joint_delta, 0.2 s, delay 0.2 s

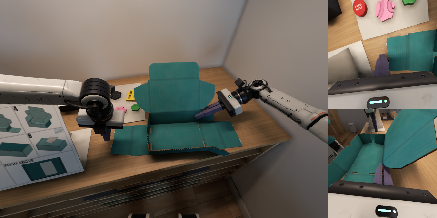R joints 58 43 -67 62 -49 79 -87, 509 -154 44, -13 86 -49, 99 7 -14, 3. L joints 97 43 -111 119 -102 86 82, 401 230 41, 8 25 -96, 10 -97 -24, 0. Torso joints 332. Base. Head 0 49. Camera 148 0 498, 66 0 -75, 0 -100 0

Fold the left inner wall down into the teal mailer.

R502503501506500498504497 L490507488499487453494500 T496 B500500500
